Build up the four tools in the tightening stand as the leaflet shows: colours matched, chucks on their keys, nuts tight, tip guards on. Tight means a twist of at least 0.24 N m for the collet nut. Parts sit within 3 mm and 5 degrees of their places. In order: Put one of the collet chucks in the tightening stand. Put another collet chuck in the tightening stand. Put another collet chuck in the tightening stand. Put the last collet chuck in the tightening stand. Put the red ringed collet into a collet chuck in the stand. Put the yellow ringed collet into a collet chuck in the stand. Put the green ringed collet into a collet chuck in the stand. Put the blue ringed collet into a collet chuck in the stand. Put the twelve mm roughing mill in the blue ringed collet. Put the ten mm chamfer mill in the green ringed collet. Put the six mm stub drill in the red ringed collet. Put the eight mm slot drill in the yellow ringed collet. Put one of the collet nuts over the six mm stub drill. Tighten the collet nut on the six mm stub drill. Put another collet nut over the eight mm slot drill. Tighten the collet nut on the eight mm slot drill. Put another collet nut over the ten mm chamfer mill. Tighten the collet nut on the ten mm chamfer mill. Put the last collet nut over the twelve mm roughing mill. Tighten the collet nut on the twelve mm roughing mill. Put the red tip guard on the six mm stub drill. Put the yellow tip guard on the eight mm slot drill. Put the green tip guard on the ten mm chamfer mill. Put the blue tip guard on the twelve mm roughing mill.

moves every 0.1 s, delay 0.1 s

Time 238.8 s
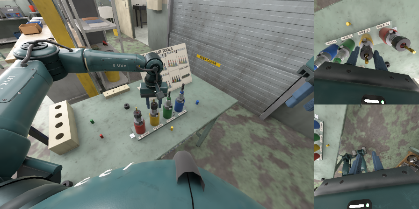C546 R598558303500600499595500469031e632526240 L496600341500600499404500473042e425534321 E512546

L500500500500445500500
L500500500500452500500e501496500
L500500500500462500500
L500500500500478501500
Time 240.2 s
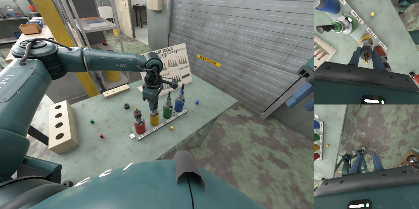C546 R598558303500600499595500469031e632526240 L497600342500600500457500410034e425533321 E512546

L500501500500549500500
L499501500500553500500
L499501500500556500500
L499500500500557500500
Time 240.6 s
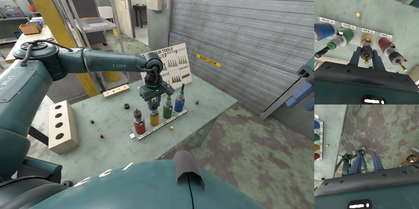C546 R598558303500600500595500469031e632526240 L497600342500600500408500462033e424535321 E512546

L499500500499556500500e500499500
L499501500499556500500e501498500
L499501500500556500500
L499501500500556501500
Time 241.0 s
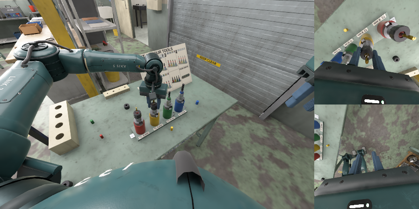C546 R598558303500600499595500469031e632526240 L496600341500600499409500543033e425534321 E512546

L499501500500556501500
L499500500500557500500
L499500500500557501500
L499500500500556501500
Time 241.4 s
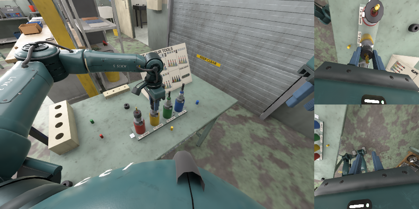C546 R598557303500600500595500469031e632526240 L496599341499600500481500598033e425535321 E512546

L499500500500556500500e500498500
L499500500500556500500
L499500500500556501500
L498500500500556501500
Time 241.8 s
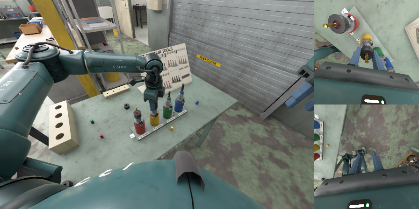C546 R598558303500600500595500469031e632526240 L496600341500600501550500586033e424536321 E512546

L498500500500557501500
L499500500500557501500
L499500500499556501500
L499500501499556501500
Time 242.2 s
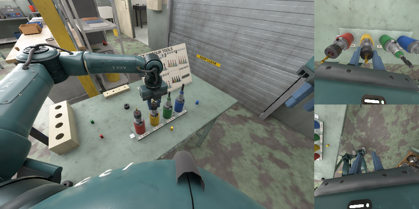C546 R598558303500600499595500469031e632526240 L496600342500600501598500521033e424537321 E512546

L499500500500556501500e500498500
L499501500500555501500e501497500
L499501501500552501500
L499501501500545501514
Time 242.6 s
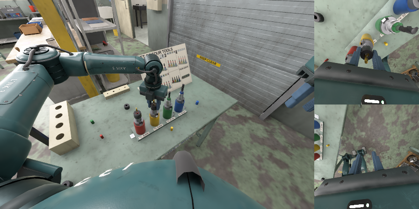C546 R598558303500600499595500469031e632526240 L496600342501600501582500443033e424536321 E512546

L499501501500527501509
L500500500
hold
L501499500500497500500
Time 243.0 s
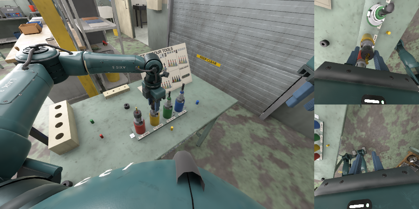C546 R598557303500600500595500469031e632526240 L496600342500600500559500419042e424536321 E512546

L500500500500479500500
L500500500500460500500
L501500500500449500500
L501500500500445500500
